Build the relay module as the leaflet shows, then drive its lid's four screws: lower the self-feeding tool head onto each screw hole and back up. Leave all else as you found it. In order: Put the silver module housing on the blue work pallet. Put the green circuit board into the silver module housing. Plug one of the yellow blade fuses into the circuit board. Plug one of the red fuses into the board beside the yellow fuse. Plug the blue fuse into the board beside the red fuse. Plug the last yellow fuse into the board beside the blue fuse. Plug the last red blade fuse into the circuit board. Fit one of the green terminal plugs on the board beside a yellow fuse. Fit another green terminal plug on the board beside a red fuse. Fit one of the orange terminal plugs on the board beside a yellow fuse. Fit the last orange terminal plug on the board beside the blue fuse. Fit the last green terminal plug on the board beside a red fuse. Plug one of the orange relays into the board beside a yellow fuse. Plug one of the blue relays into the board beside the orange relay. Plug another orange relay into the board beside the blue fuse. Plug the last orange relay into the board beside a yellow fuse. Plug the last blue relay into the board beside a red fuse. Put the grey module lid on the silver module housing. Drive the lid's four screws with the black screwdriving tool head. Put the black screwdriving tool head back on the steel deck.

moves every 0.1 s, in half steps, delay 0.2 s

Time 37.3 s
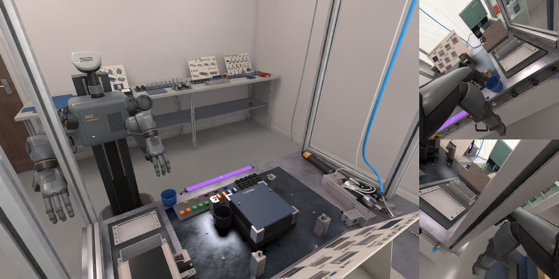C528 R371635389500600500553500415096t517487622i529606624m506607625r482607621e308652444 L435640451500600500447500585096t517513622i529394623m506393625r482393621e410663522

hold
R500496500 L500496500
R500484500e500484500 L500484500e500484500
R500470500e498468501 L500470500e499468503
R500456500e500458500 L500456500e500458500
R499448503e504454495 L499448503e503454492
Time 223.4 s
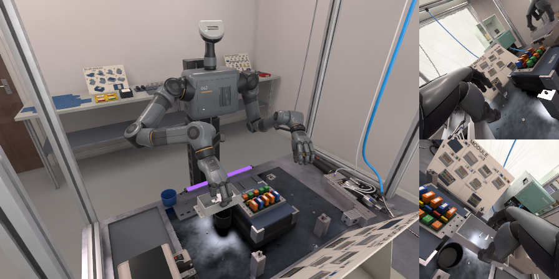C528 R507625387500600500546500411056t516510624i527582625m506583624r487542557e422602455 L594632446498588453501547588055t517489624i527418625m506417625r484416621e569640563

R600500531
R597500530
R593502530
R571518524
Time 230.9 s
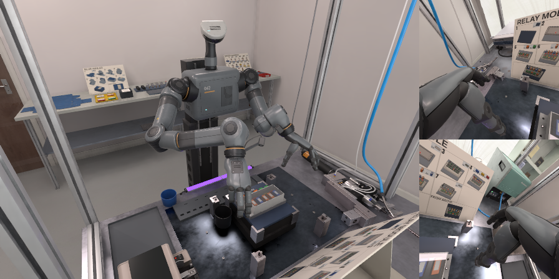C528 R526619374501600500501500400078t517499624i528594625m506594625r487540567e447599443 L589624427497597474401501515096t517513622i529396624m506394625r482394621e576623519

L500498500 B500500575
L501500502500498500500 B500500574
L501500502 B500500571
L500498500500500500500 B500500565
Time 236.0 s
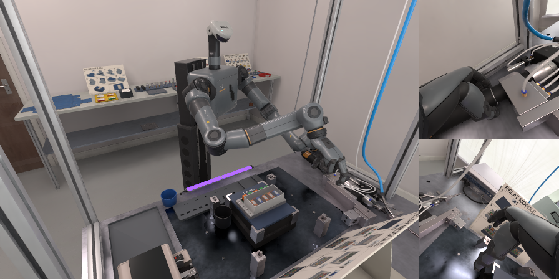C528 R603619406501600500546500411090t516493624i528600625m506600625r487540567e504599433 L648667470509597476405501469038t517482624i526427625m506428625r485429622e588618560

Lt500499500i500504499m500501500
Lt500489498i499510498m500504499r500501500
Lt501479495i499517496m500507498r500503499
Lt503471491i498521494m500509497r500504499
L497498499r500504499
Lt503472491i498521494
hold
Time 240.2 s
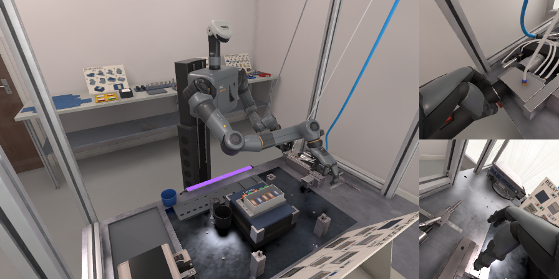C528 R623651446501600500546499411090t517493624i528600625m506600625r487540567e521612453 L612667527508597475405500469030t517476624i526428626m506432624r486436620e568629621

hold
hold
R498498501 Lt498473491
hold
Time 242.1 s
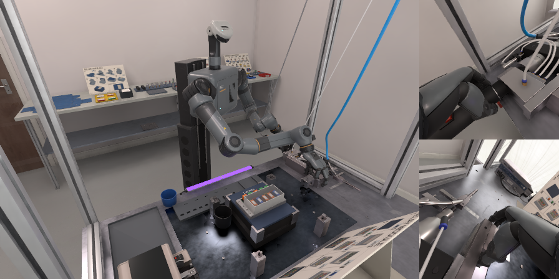C528 R622665455500600500550500413084t516497624i528597625m506598625r487540567e520617457 L612667527508597475405500469030t517476624i526428626m506432624r486436620e568629621

R497502504
hold
Rr500500499
L498498501500500500500
hold
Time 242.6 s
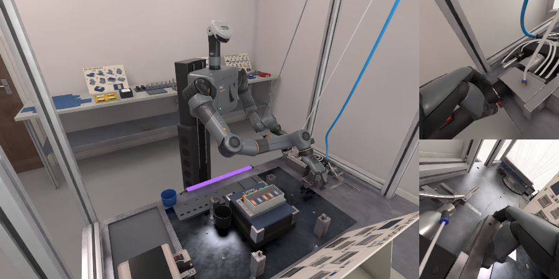C528 R622668455500600500550500413086t516495624i528598625m506598625r487540567e520618458 L612667527508597475405500469029t517476624i526428626m506432624r486436620e568629621

Lt500473491m500504499r500503499
hold
Rt502499500 L498500501500500500500
Rr500500501
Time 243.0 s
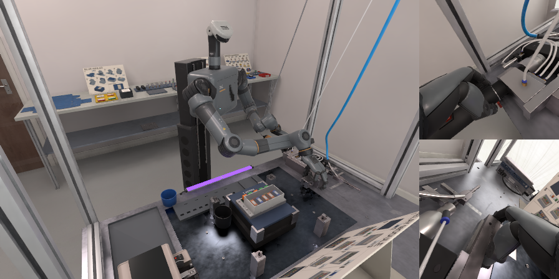C528 R622668456500600500550500413086t516496624i528598625m506598625r487540566e520618458 L612668527508597475405499468029t516475623i526428626m506432624r486436620e568630620

hold
hold
L500500500500500500500
Rt501500500
hold
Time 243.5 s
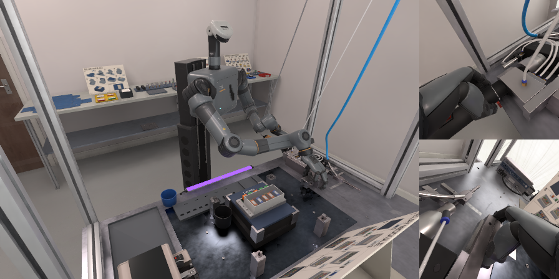C528 R622668456501600500550500413086t517495624i528598625m506598625r487540567e520618458 L612668527508597475406499467028t516475623i526428626m506432624r486436620e567630620

Lt502475492i498523493m500504499
hold
Rt500505500i500497500m500495500 Lt501486497i499513497m500502500r500502500
Lt500499500i500501500m500500499r500501500
Ri500497500m500495500 Lt500501500i500499500m500499500r500499500
Rt500504500i500497500m500495500 Lt500501500i500498500m500498500r500498500
Rt500504500m500495500 Lt500501500i500498500m500497500r500497500
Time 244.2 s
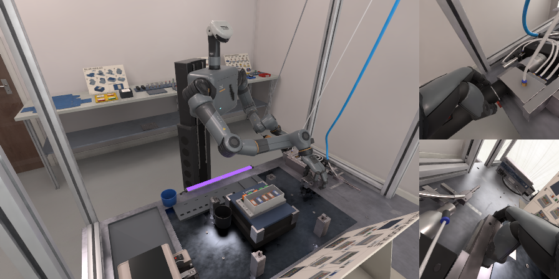C528 R622668456501600500550500413079t516499624i528595625m506595625r487540567e520618458 L612668527508597475406499466029t515475623i526428626m506432625r486436620e567630619

Rt500504500i500497500m500495500 Lt500502500i500498500m500497500r500497500
Rt501504500i500497500m500495500 Lt500507500i501494499m500492500r499490500
Rt501504500m500495500 Lt501514500i501489499m500488500r499488501
Rt501504500i500497500m500501500 Lt501514500i501489499m500487500r499484501
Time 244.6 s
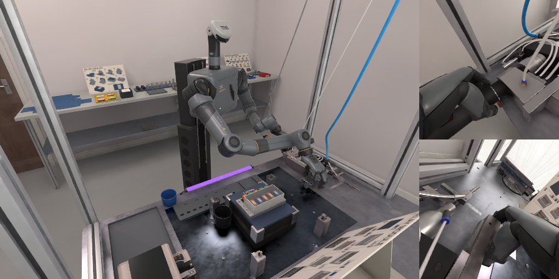C528 R621668456501600500550500413071t516504624i528592625m506589625r487540567e520618458 L612668527508597475406499467034t515478624i526425626m506429624r486433620e567630620

Rt500504500m500501500 Lt501509500i501494500r499488500
Rt500499500i500497500
Rt500499500
Rt501505500i500500499m500498500r500500499 Lr500499500
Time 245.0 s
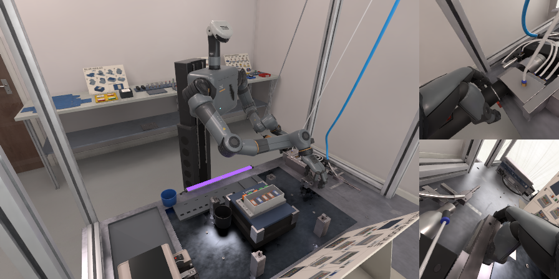C528 R622668456501600500550500413066t517507624i527589625m506589625r487540567e520618458 L612668527508597475406499467060t516491624i527414625m506415625r484417621e568630620

Rt501517499i500495500m500492499r500500497
Rt502527497i499489500m500487498
Rt502529496i499486500m500486498r500500497
Rt502530495i499484499m500483497r500500497 L499500503503500496500
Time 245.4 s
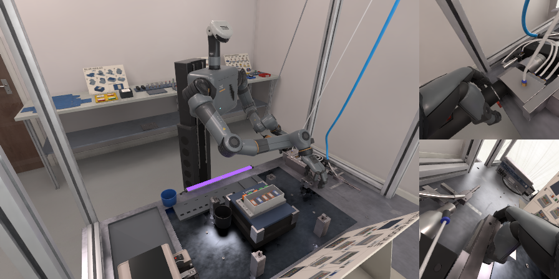C528 R621668456501600500550500413062t516509624i527588625m506588625r487540565e520618458 L612668527508597475406499467062t516493624i527414625m506414625r484414621e568630620

Rr500500497 L499500507505498493500
Rr500500497 L502502508508490489500
Rr500500497 L503510505510484485500
L502516504511480483500
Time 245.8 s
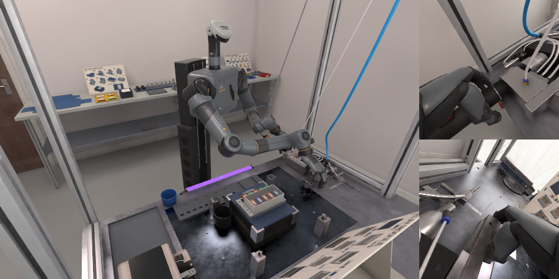C528 R621668456501600500550500413061t516510624i527587625m506587625r487540562e520618458 L612668528512597478406504465062t516493624i527414625m506414625r484414621e567630620

Rr500501497 L501516502511478483500
L503514501512480485500
L503512501510484488500
Rr500501499 L501508502506488490500
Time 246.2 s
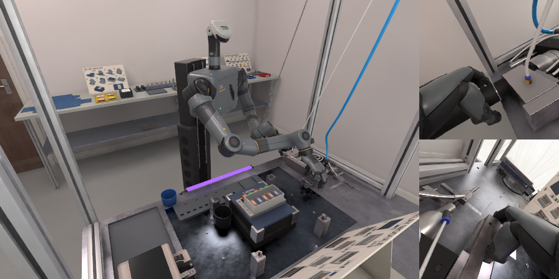C528 R621668456500600500550500413061t516510624i527587625m506587624r487541558e520618458 L613671530527596490414519452062t516493624i527414625m506414625r484414621e566633613

L501502502
hold
hold
hold
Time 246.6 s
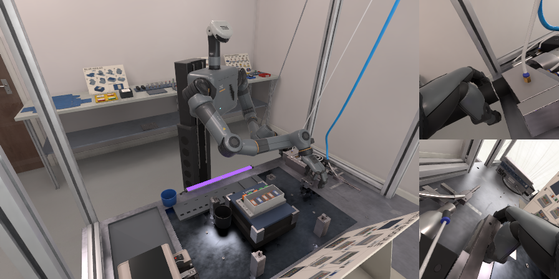C528 R622668456500600500550500413061t516510624i527587625m506587624r487542557e520618458 L614672530533594495419526447062t516493624i527414625m506414625r484414621e566635608

hold
hold
R502500499
hold
R502500499
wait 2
Lt500495500i500504500m500505500r500505500
hold
Lt500495500i500504500m500505500r500505500
Lt500496500i500504500m500505500r500505500
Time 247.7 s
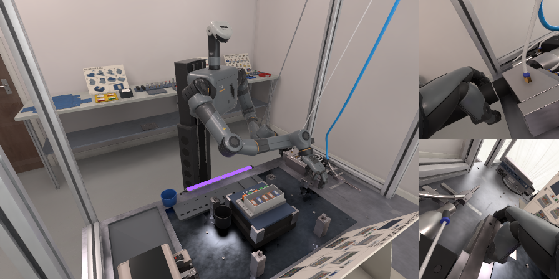C528 R622668456500600500549500413061t516509624i527587625m506587624r487542557e520618458 L614672530532594495419525447058t517490624i527416625m506417625r484416621e566635608

Rt504531495i499486500m500485498r500501500 Lt500496500i500505500m500505500r500505500
Lt500496500i500505500m500505500r500505500
Lt500496500i500505500m500505500r500505500
Lt500496500i499505500m500505500r500505500
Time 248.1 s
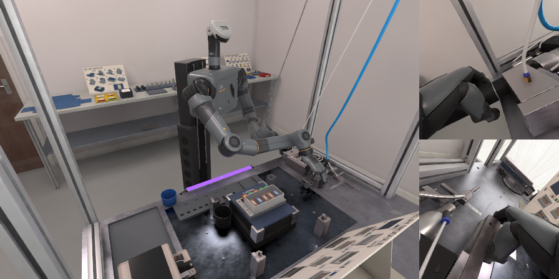C528 R622668456500600500550500413061t516509624i527587625m506587625r486543557e520618458 L614672530533594495419525447047t517485624i526421625m506423625r485422621e566635608

Lt500496500i499506500m500505500r500505500
Lt500496500i499506500m500505500r500505500
Lt500496500i499506500m500505500r500505500
Lt500496500i499506500m500505500r500505500
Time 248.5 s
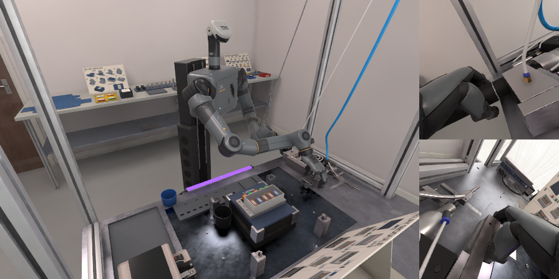C528 R622668456501600500550500413061t516509624i527587625m506587625r486543557e520618458 L614672530533594495419525447036t517481624i526428625m506429625r485428621e566635608

Lt500495500i499506500m500505500r500505500
Lt500495500i499506500m500505500r500505500
Lt500499500i499507500m500505500r500505500
Lt500501500i499507500m500505500r500505500
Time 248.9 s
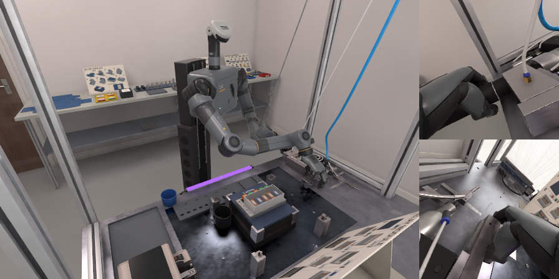C528 R622668456501600500550500413061t516509624i527587625m506587625r486543557e520618458 L614672530533594495419525447025t517476624i525435625m506435625r486434621e566635608

Li499507500m500505500r500505500
Li499507500m500505500r500505500
Li500502499m500505500r500505500
Lm500506500r500505500
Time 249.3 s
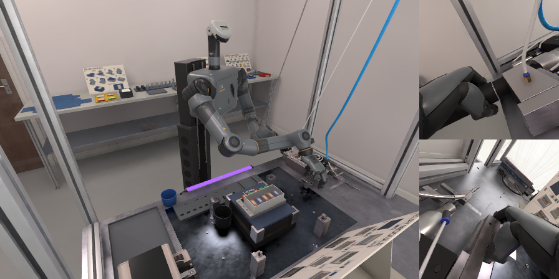C528 R622668456501600500550500413061t516509624i527587625m506587625r486543557e520618458 L614672530533594495419525447019t517477624i524442626m506441625r486441621e566635608

Lt500495500i500505499m500501500r501506500
Lt501486497i499510497m500501498r501507500
Lt502476494i499516495m500503497
Lt503469489i498521491m500506496
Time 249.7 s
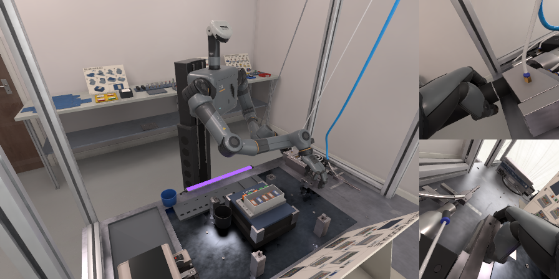C528 R622668456501600500550500413061t516509624i527587625m506587625r486543557e520618458 L614672530533594495419525447016t516477624i524443626m506446625r487447621e566635608

R502500499502500499500 L500496500503500501500t503472491r500505498
R501500497504502500500 L504486498505500502500i498521491m500503499r500506497
R502498495509502500500 L508472498509502500500t503475492i498519492
R503496494514504502500 L512452496512504501500r500504498e508500485
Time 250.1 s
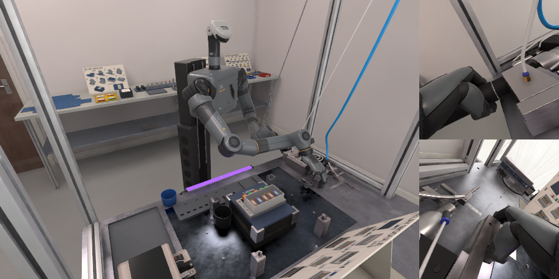C528 R622668456501600502549501413061t516509624i527586625m506587625r486543557e520618458 L614672530532595498419526448007t517472623i524445625m506452621r487451621e566635607

R501496493519506501500 L514438493517506502500e502506474
R500494491523506501500 L517420489522508500500e504506460
R498492488527508499500 L517396480526510498500e502508447
R495490487529512494500 L520390474529510494500e495510435
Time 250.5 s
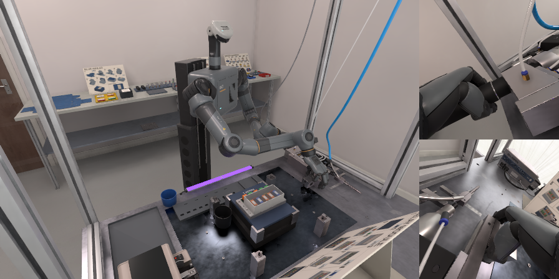C528 R622667455500599512547511412061t516509624i527586625m506586625r486543557e520617457 L617664530531595506417530453008t517473623i524445625m506452621r487451620e567636605

R494490485529514491500 L522394468529512491500e495508430
R495486487529514491500 L523398463529514491500e507500431
R495482487525514491500 L523406461525514491500e512494437
R495480487517512493500 L518422466517512493500e507494449
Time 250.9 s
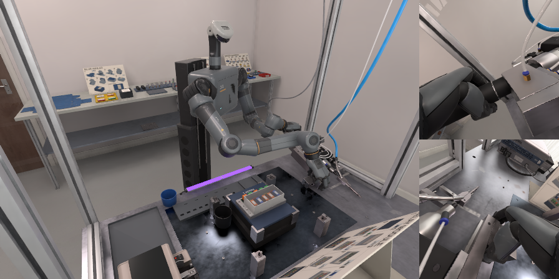C528 R623666453505594534540529413061t516509624i527587625m506587625r486543557e519617456 L622645525535590524415542468008t517473623i524445625m506452621r487452620e566638592

R495478487513510495500 L512434471513510495500e514492461
R494474488512510496500 L511438474512510496500e525486466
R495472487512510496500 L512438471510510497500e532482470
R495470487512510496500 L512438471510510497500e533480469
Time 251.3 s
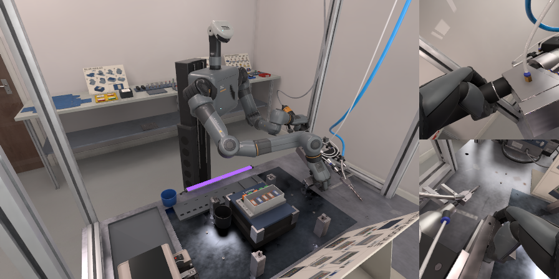C528 R623663451511588547534541415061t517510624i527587625m506587625r486543557e517618455 L628631518542584534415549483008t517474623i524446625m506452621r487452620e569636580

R495468487511510494500 L511438469510510497500e533478469
R494468485509510495500 L509440470511508499500e531476468
R494466485509512495500 L508438469510510497500e529474469
R493456486509512495500 L507438469510512497500e526476473
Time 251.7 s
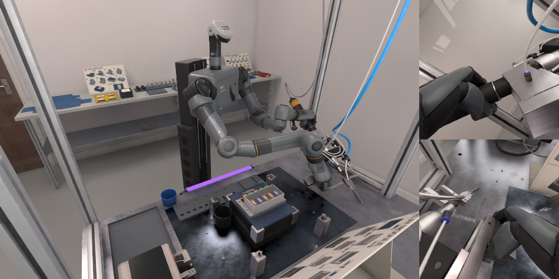C528 R623660449517582555529549418061t517510624i527588625m506588625r486543557e516618455 L633621512546580539415552495008t517474623i524446625m506452621r487452620e576632574

R490454485508512494500 L505438470508512498500e525476474
R491454487508512494500 L505436470507512496500e525474475
R485448488509516495500 L503426467509516495500e527470474
R471432488509522495500 L504408460509522495500e531462468
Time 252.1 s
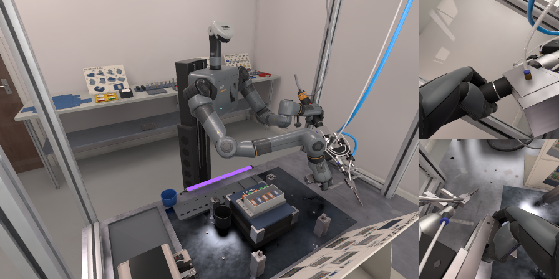C528 R622655446523576560523556420061t516510624i527588625m506588625r486543557e515618454 L636611505550576542415553506008t517473623i524445625m506452621r487452620e582626567

R456418489508526494500 L497398456507528496500e532458470
R442410492503530494500 L488396459505530497500e535456477
R435406496503532496500 L481398465502532499500e531460482
R432404499503532496500 L482398466500532500500e523464479
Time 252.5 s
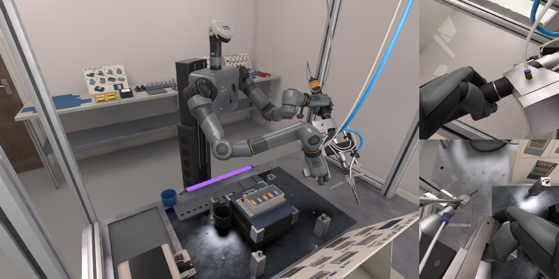C528 R616644443535571562510562423061t516511624i527588625m506588625r486543557e511619453 L639594495558571539419553525008t518473622i524445625m506452621r487452620e588618560

R434404503501530497500t504529495i499483499m500482496 L483400468500532500500e517464476
R436408502501530497500e478500489 L480402465500532500500e514462475
R437408501501530497500e472484467 L479402464499532498500e513460473
R438410503501530497500e467468450 L476404463499530498500e512458471
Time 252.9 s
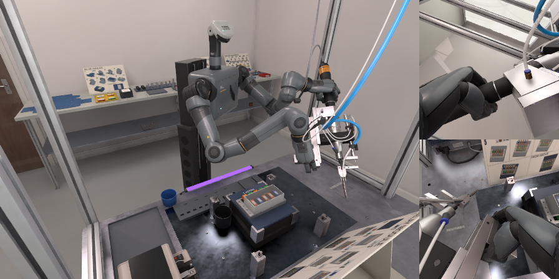C528 R603627443549569554492565424061t516511624i527588625m506588625r486543557e504623452 L638576486566570527427552545007t518473622i524446625m506452621r487452620e593610555

R444414505501528497500e468460447 L475408466500528500500e515452476
R452426507499524498500e473458453 L478418471500524500500e522448486
R462438509499518498500e479460459 L483432480500520500500e518456491
R470450507499514498500e482464466 L485446488498516501500e509472491
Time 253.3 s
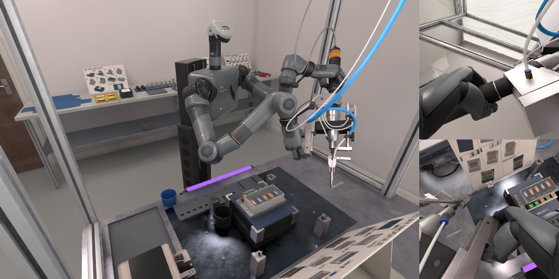C528 R592611443560567544476567430061t516511624i527588625m506588625r486543557e497617444 L635559476571569514439551561007t518473622i524446625m506452621r487452620e596600549

R478460505497510499500e487472475 L488458495496510502500
Re495484487 L489470501
hold
hold
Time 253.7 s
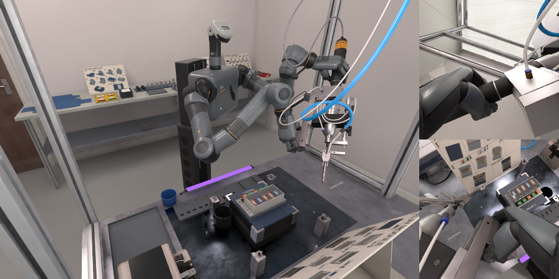C528 R588604443563567539470568433061t516511624i527588625m506588625r486543557e494611437 L634552472572569508445550567007t518473622i524446625m506452621r487452620e598593547

hold
hold
hold
hold
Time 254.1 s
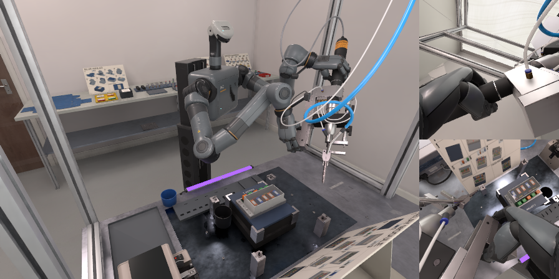C528 R588604443563567539470568433061t516511624i527588625m506588625r486543557e493610437 L634552472572569508445550567007t518473622i524446625m506452621r487452620e598593547

B500500494
B500500482
B500500468
R486486498 L482484500 B500500456
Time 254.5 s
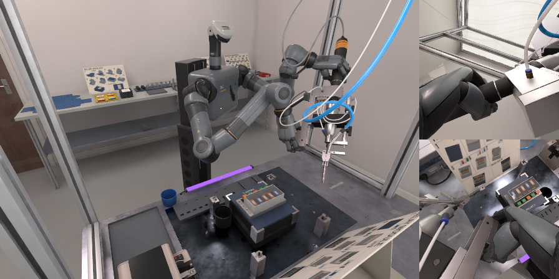C528 R587604443563567539470568433061t516511624i527588625m506588625r486543557e493610437 L633552471572569507446551567007t518473622i524446625m506452621r487452620e598593546

B500500446
B500500438
R488486504 L486482507 B500500431
R490486507497502499500 B500500427
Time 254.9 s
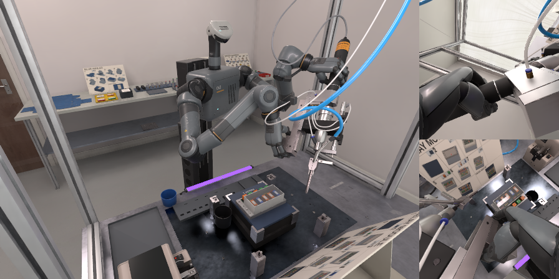C528 R571604430568567529460568438061t516511624i527588625m506588625r486543557e479610438 L620552452572569496456550574007t518473622i524446625m506452621r487452620e597593534

R490486507 B500500424
L489484510 B500500424
B500500426
B500500429
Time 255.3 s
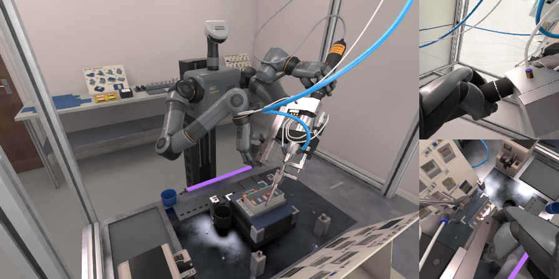C528 R541604416573567514447568449061t516511624i527588625m506588625r486543557e454610444 L594551426570569480473550582007t518473622i524446625m506452621r487452620e590592512

B500500436
B500500444
R498486510 B500500453
L499484516t502472491i498519492m500501500r500502499 B500500465
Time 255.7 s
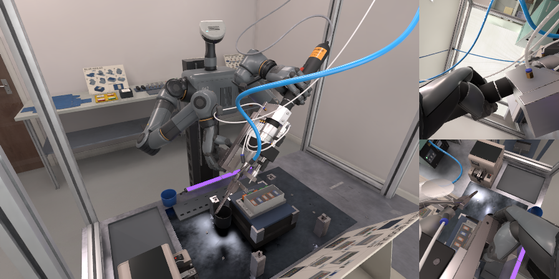C528 R511604410574567498438568461061t516511624i527588625m506588625r486543557e432610455 L565551408564569466491550586007t518473622i524446625m506452621r487452620e579592492

R500488509t505529495 B500500477
R503488510 L503486514 B500500490
L506486515
hold
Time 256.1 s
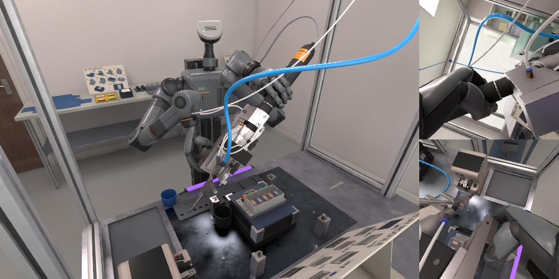C528 R497604409574567491435568467061t516511624i527589625m506588625r486543557e421610463 L551551402561569460500550586007t518473622i524446625m506453621r487452620e571592483

hold
hold
hold
L493484513
